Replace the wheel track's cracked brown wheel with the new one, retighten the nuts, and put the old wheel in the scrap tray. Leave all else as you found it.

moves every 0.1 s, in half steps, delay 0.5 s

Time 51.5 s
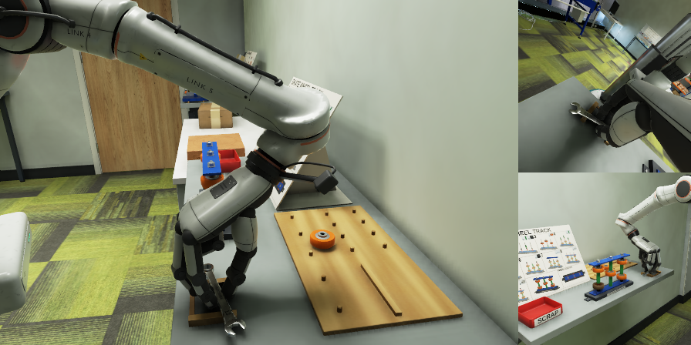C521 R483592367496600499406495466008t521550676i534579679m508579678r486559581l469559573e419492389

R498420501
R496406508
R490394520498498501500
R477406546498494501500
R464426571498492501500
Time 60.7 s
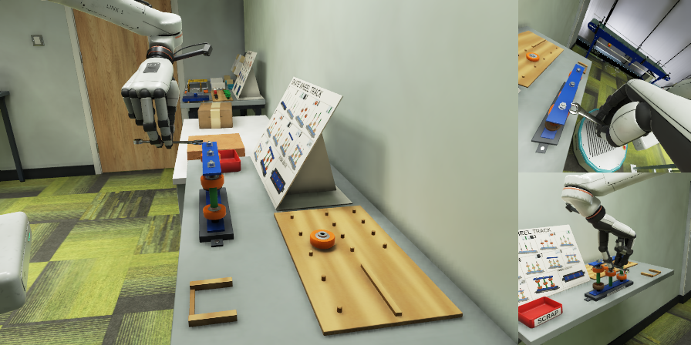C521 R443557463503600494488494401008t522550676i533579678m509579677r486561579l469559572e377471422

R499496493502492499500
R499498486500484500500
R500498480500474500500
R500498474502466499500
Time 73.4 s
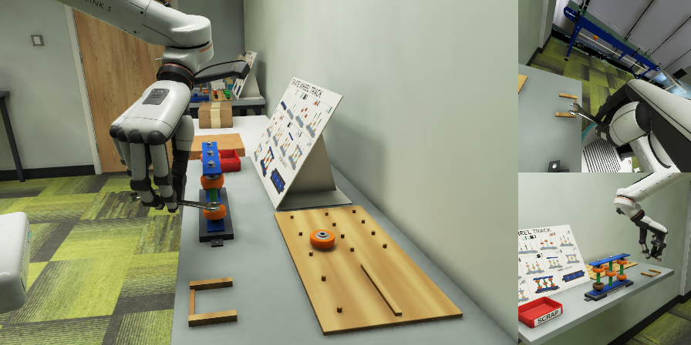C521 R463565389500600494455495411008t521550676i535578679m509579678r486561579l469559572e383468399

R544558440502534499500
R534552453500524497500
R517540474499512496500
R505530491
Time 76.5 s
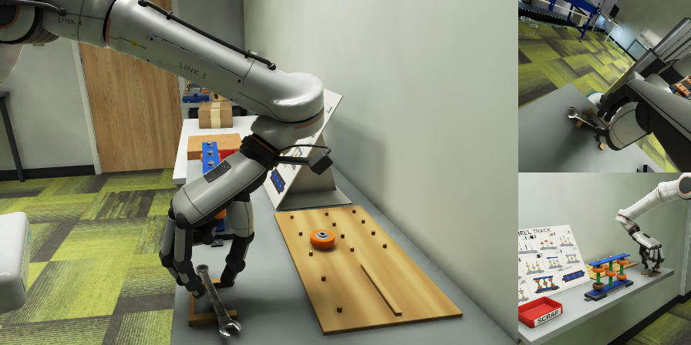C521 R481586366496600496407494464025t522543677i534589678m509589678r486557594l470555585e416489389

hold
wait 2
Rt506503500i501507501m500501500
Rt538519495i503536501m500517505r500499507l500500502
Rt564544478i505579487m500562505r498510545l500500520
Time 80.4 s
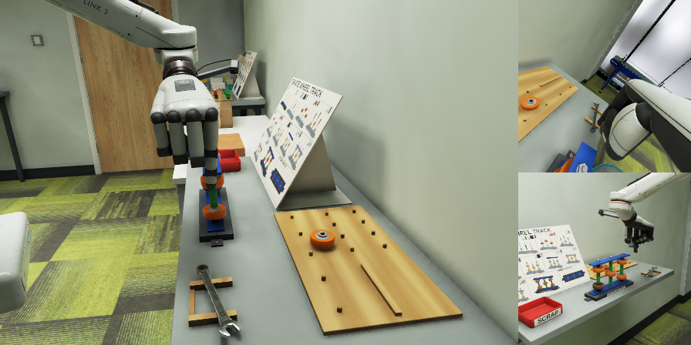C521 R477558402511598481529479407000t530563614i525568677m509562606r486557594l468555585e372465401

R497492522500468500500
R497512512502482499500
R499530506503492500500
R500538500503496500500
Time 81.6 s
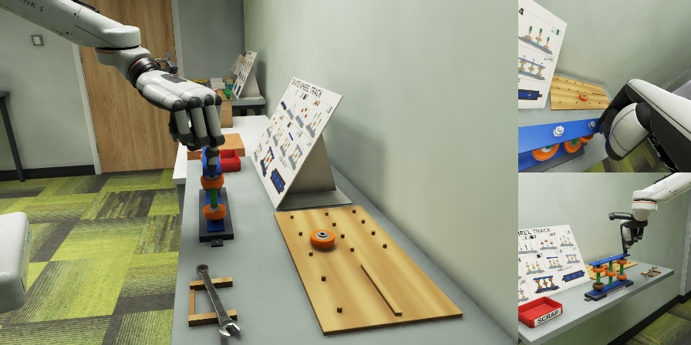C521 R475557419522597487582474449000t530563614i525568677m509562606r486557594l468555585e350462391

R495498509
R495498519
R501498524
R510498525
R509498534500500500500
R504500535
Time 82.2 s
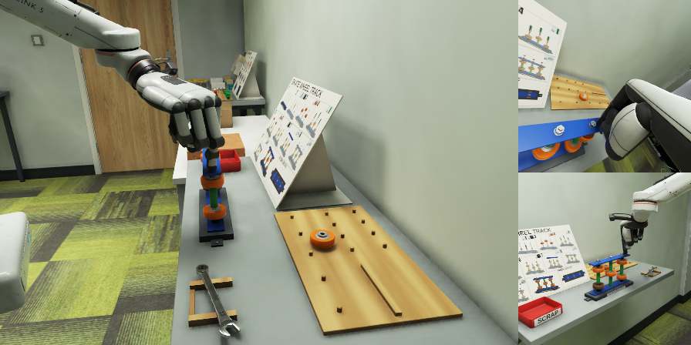C521 R475557419522597487582474449000t530563614i525568677m509562606r486557594l468555585e350462391

R516500510i501492498
R525500480i501492497
R505498458i501495498
R475498451i500501500
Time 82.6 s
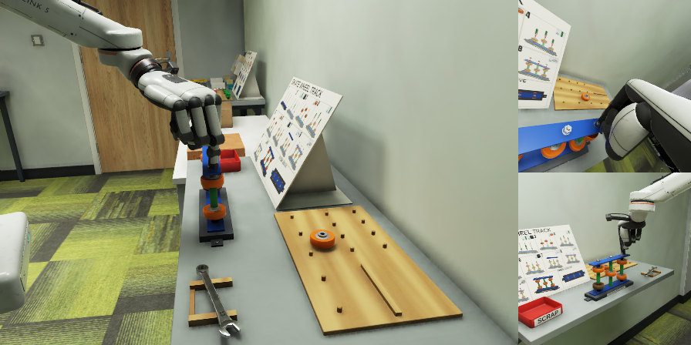C521 R475557423522597487582474449000t530563614i523574679m509562606r486557594l468555585e353462392

R469496476
R482498509
R498500524
R508500527i499503501
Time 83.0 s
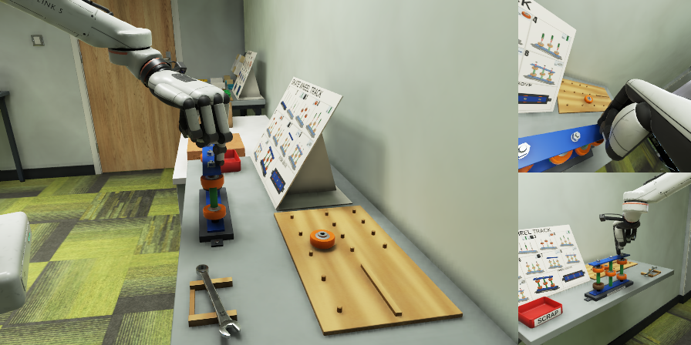C521 R479557425522597486582474449000t530563614i525566676m509562606r486557594l468555585e356462395

R508500537i500503501
R505504539i500499500
R517506515i501494498
R528504481i501493498
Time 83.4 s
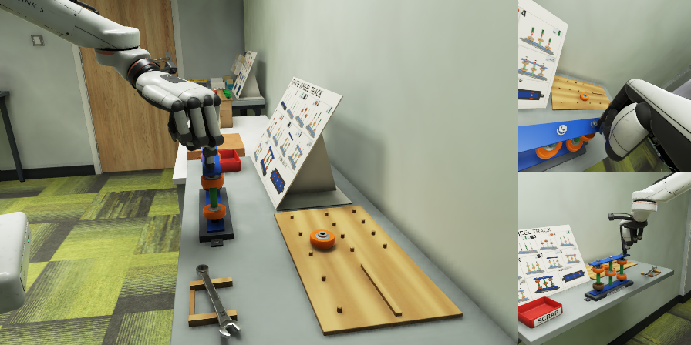C521 R474557421522597486582474449000t530562614i525567676m509562606r486557594l468555585e351462391

R507500457i501496499
R473498450i500499500
R466496476
R481498508
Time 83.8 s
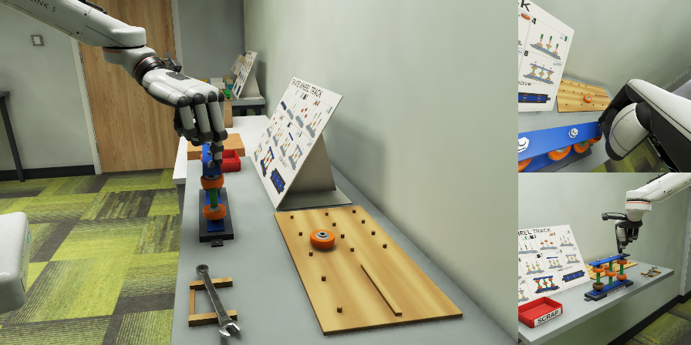C521 R476556427522596486582474449000t530563614i524574679m509562606r486557594l468555585e355462393

R500500526
R511500527
R510500535
R504502538i501494498
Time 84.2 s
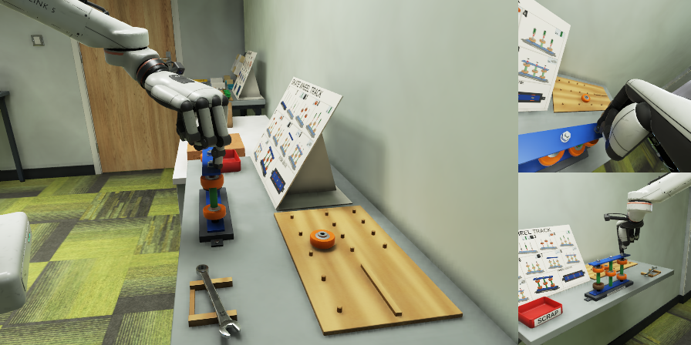C521 R476557419522597487582474449000t530563614i525568677m509562606r486557594l468555585e350462391

R514502512i501492498
R525502480i501491497
R505498458
R475498451i500501500
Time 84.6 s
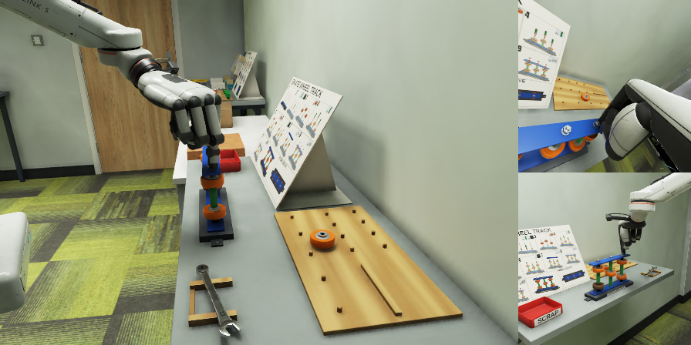C521 R475556423522597486582474449000t530563614i524573678m509562606r486557594l468555585e353462392

R467496475
R481498508i500502501
R500500526i500499500
R511500527
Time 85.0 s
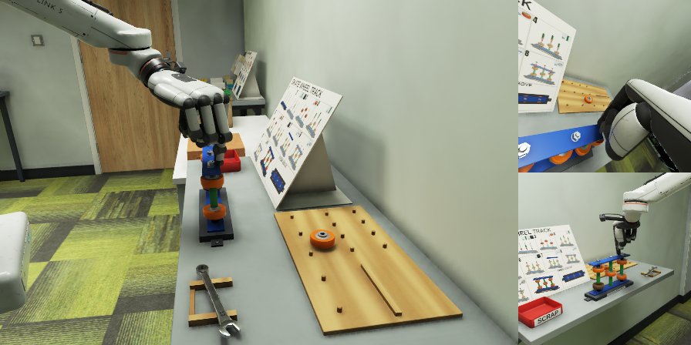C521 R479557425522597486582474449000t530563614i525566676m509562606r486557594l468555585e356462395

R509500534i501496499
R503500536i501494498
R515502513
R525502480i501491497
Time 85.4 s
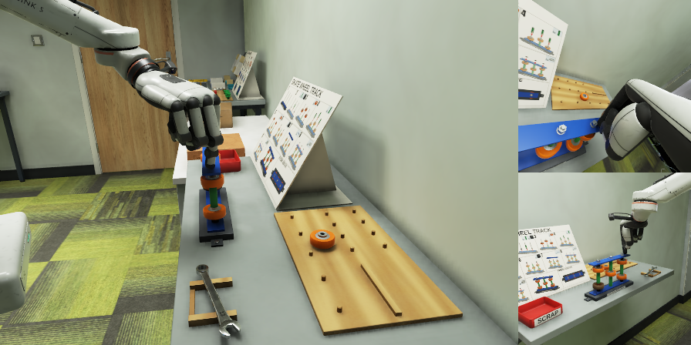C521 R474556421522597487582474449000t530563614i525568677m509562606r486557594l468555585e350462391

R505500455
R475498449i500501500
R474498467i500502501
R490498490
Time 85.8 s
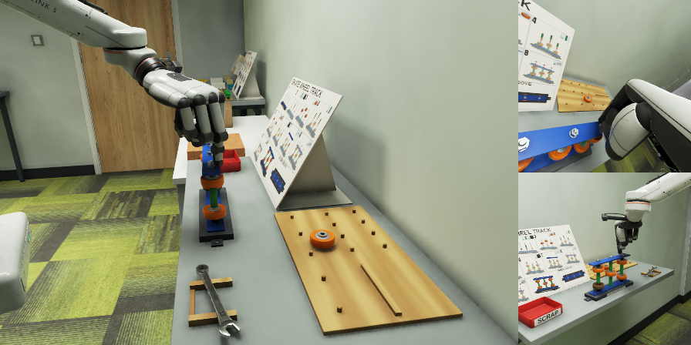C521 R476556427522597486582474449000t530563614i524574679m509562606r486557594l468555585e355462394

hold
Ri499502501
hold
hold
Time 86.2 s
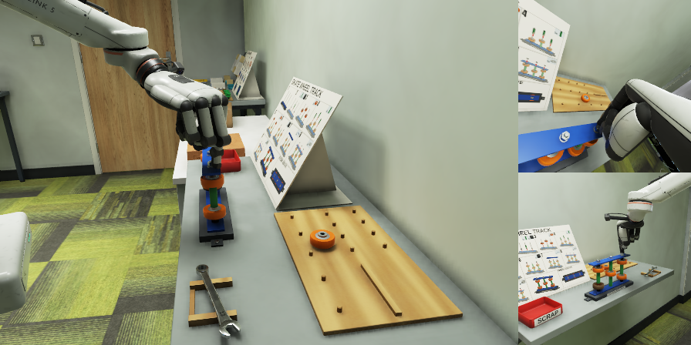C521 R477557420522597487582475449000t530562614i525565676m509562606r486557594l468555585e352462392

R500500497
hold
R500498497
Ri500499500
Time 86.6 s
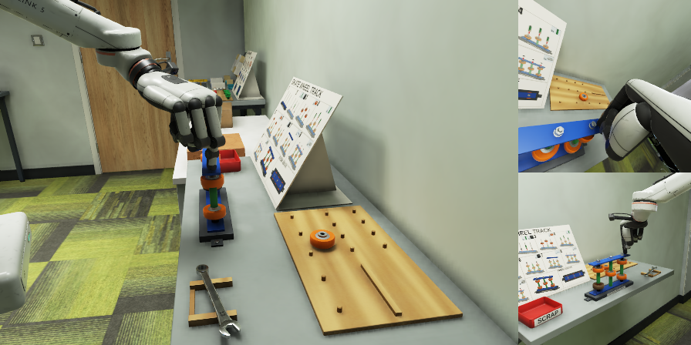C521 R476557419522597486582474449000t530563614i525567676m509562606r486557594l468555585e351462391

Ri500501500
hold
R497500505i500501500
R492500516
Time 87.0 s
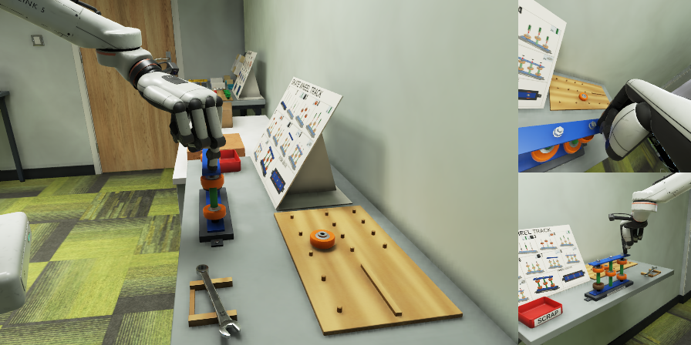C521 R476557418522597486582474449000t530563614i524568677m509562606r486557594l468555585e351462391

R496500524
R505498526
R508498529i499502501
R502500539i500499500
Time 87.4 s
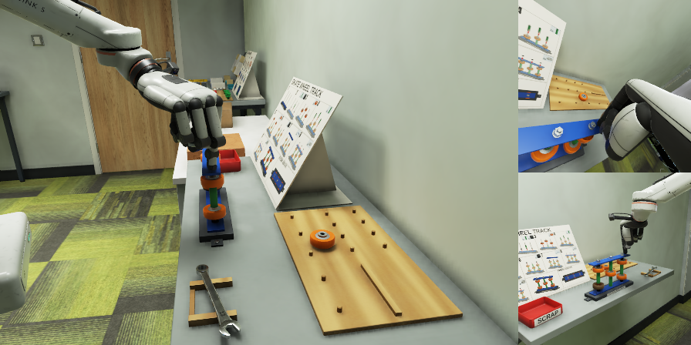C521 R476557418522597486582474449000t530563614i525566676m509562606r486557594l468555585e351462391

R508502527
R525502496
R518500468i501494498
R486498450i500497499
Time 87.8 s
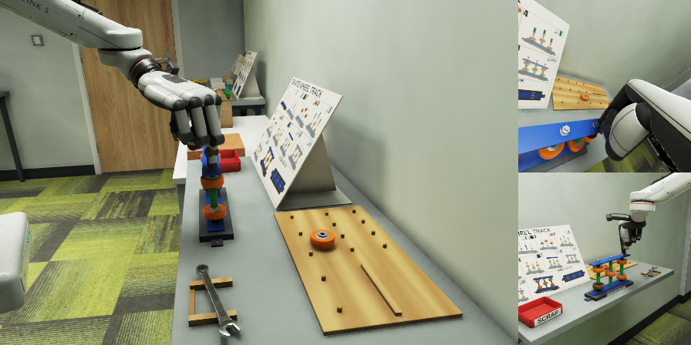C521 R475557422522597486582474449000t530563614i524570677m509562606r486557594l468555585e352462392

R466498460i500499500
R473498495
R490500520i500501500
R505500526
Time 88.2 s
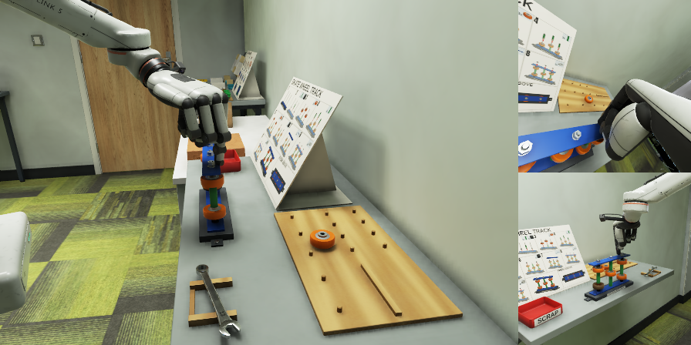C521 R479557426522597486582474449000t530563614i524570677m509562606r486557594l468555585e357462395

R511500530
R505500539i500499500
R507500528
R523500497i501493498
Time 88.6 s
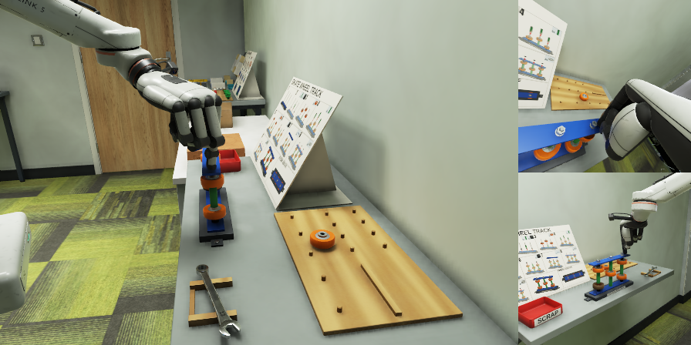C521 R475557420522597487582474449000t530563614i525566676m509562606r486557594l468555585e351462391

R518500468i501494498
R486498450i500498499
R468498462i500501500
R473498495
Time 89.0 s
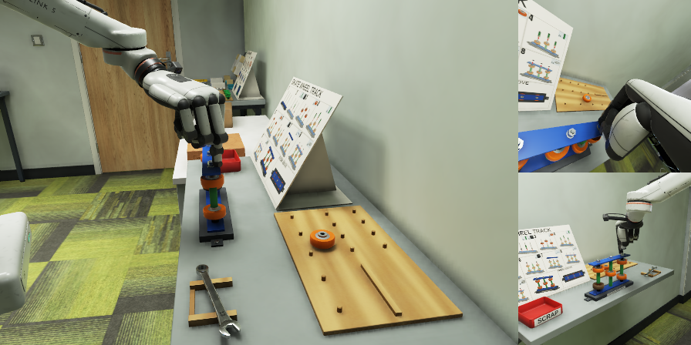C521 R477557426522597486582474449000t530563614i523574679m509562606r486557594l468555585e354462393

R490500520
R505500526
R509500531i500502501
R504500540i500501500
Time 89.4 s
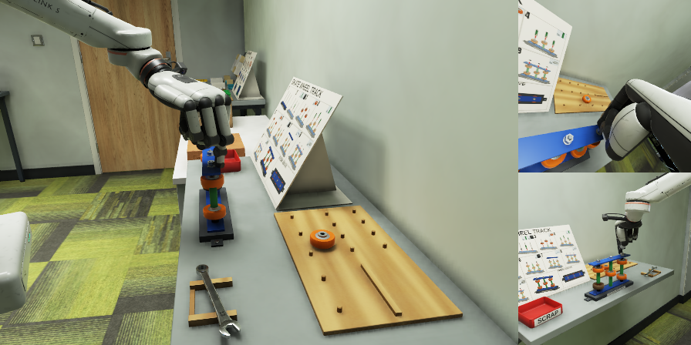C521 R478557421521597486582475449000t530563614i525565676m509562606r486557594l468555585e354462393

R509500528i501496499
R526500497
R518500468i500495498
R486498450i500498499
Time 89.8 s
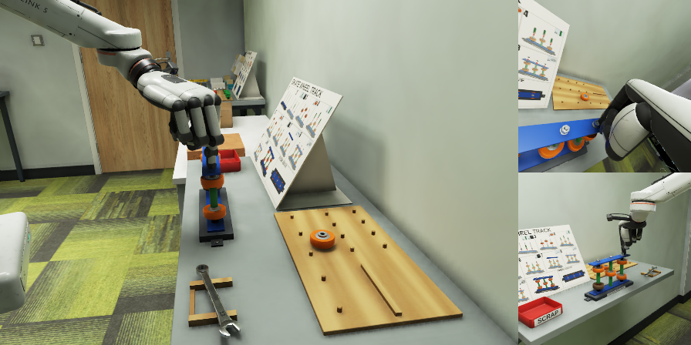C521 R476557422522597486582474449000t530563614i524571678m509562606r486557594l468555585e353462392

R468498462i499500500
R473498495i500502501
R490500520
R505500526
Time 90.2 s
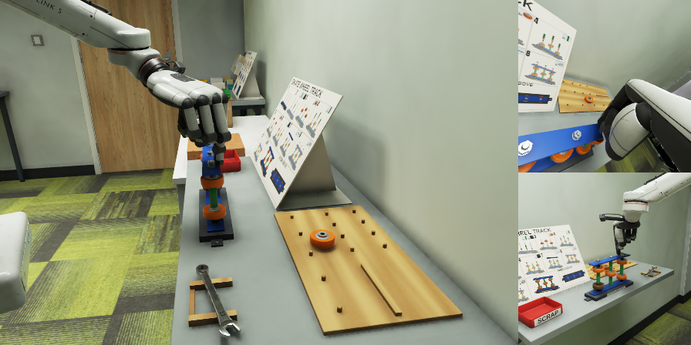C521 R480557425522597486582474449000t530563614i525569677m509562606r486557594l468555585e356462394

R509500528
R506500536i501495498
R510498525i501493498
R525500496i500494498
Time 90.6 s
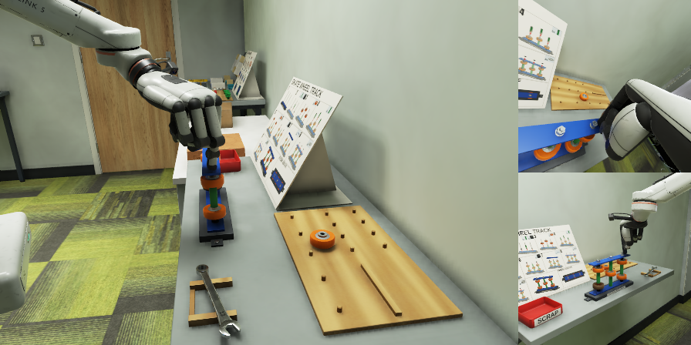C521 R475557420522597487582474449000t530563614i524568677m509562606r486557594l468555585e351462391

R518500468i500496499
R488498449i500497499
R470498455i500501500
R480498478
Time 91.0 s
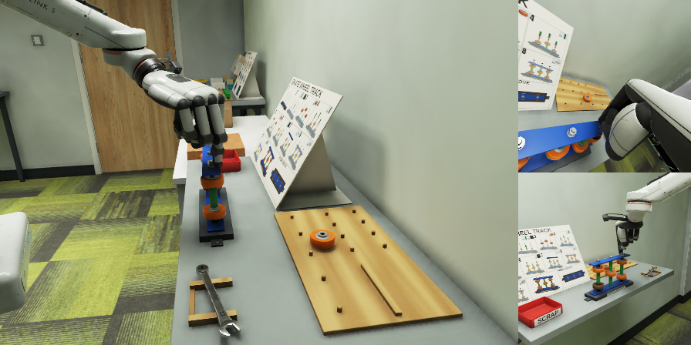C521 R476557426522597486582474449000t530563614i524576679m509562606r486557594l468555585e354462393

hold
hold
hold
R496498511
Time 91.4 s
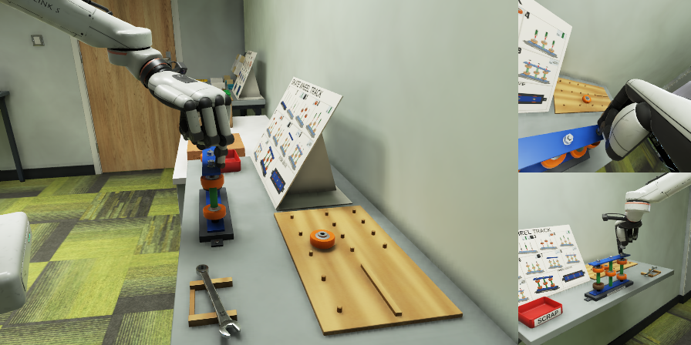C521 R478557421521597486582475449000t530563614i524567677m509562606r486557594l468555585e354462393

R492498522
R498500527
R508500527
R507500535i500501500
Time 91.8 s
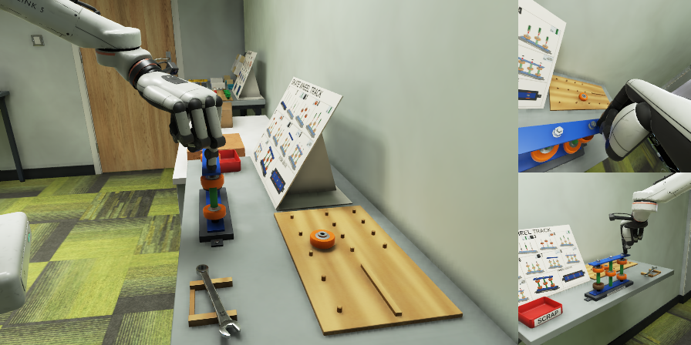C521 R476557418522597487582474449000t530563614i525566676m509562606r486557594l468555585e350462391

R503500536
R514500512i501495499
R525500480i500496499
R505500458i500499500
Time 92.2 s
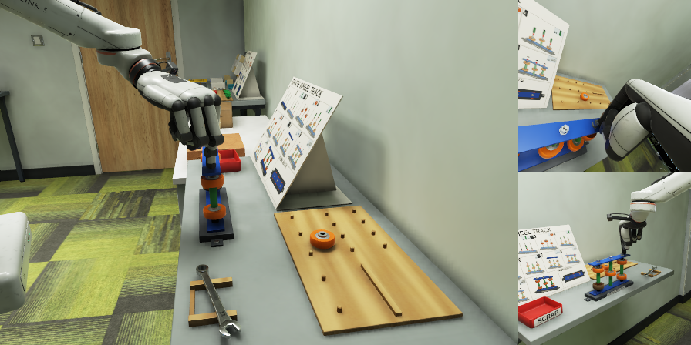C521 R475557421522597486582474449000t530563614i524569677m509562606r486557594l468555585e352462392

R473500453i500501500
R467496477
R481498508i500499500
R498500524i500499500
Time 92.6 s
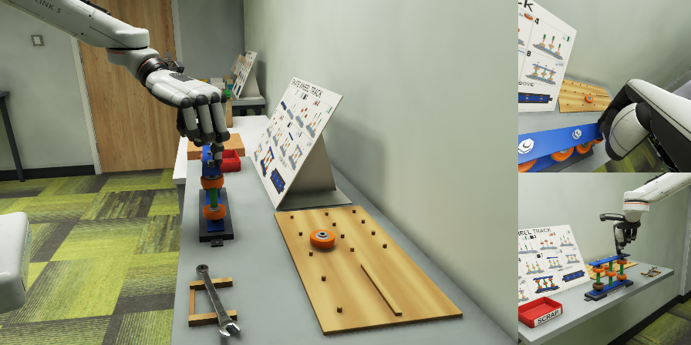C521 R478557427522597486582474449000t530563614i525567677m509562606r486557594l468555585e356462394

R511500527i500501500
R509500534i501497499
R503500533i501494498
R514500512i501491497
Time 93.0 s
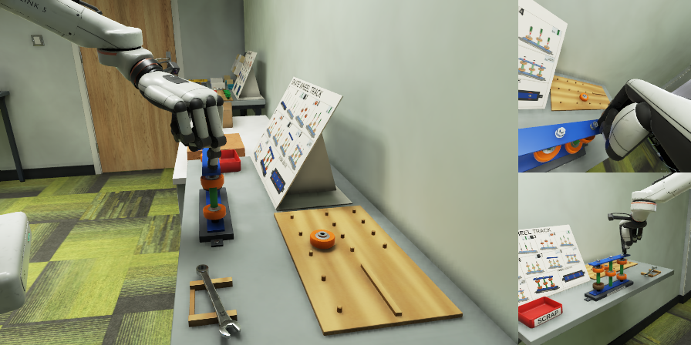C521 R475557420522597487582474449000t530563614i525568677m509562606r486557594l468555585e351462391

R525500480
R504498456
R475498449i500501501
R473498465i500502501
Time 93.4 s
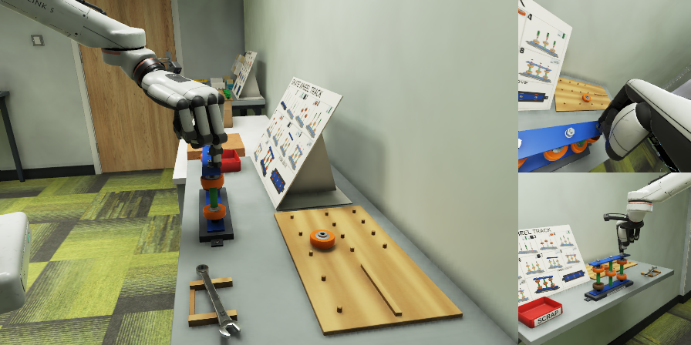C521 R477557426522597486582474449000t530563614i524574679m509562606r486557594l468555585e355462394

Ri499503501
hold
hold
R495498509
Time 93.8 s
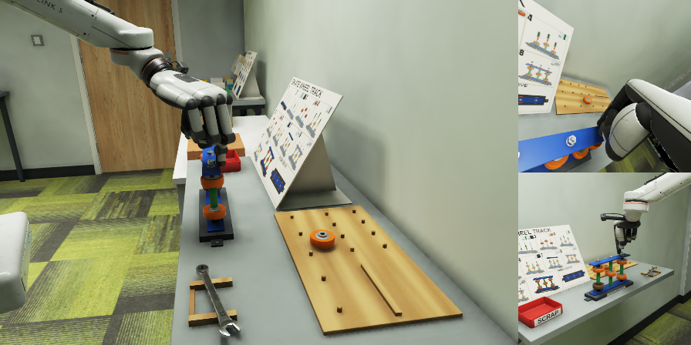C521 R479557423521597486582475449000t530562614i525565676m509562606r486557594l468555585e355462394

R490498520
R500498526
R510500525
R507500532
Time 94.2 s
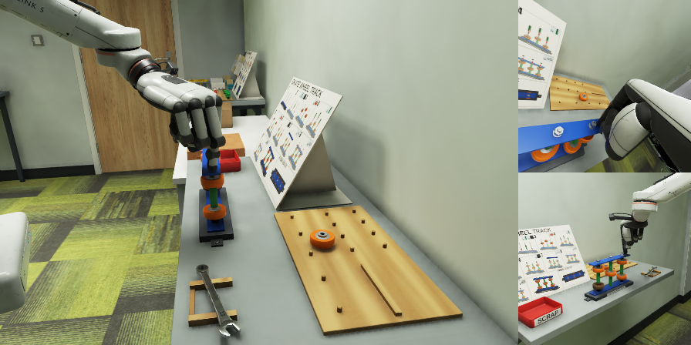C521 R476557418522597487582474449000t530563614i524568677m509562606r486557594l468555585e351462391

R502500534i501494498
R516500510i501493498
R528500481i501493498
R505498458i501496499
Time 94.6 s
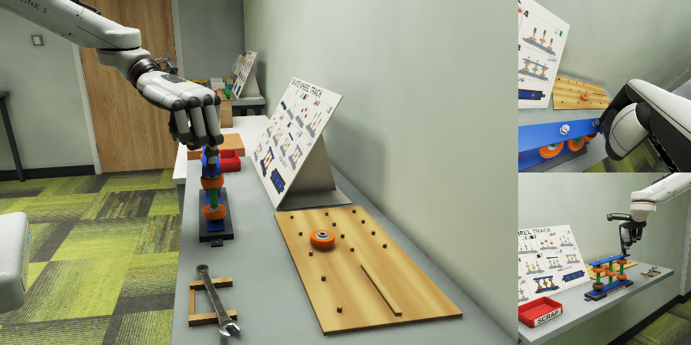C521 R475557422522597486582474449000t530563614i524571678m509562606r486557594l468555585e352462392

R472498451i500499500
R467498475
R481498508
R500500526
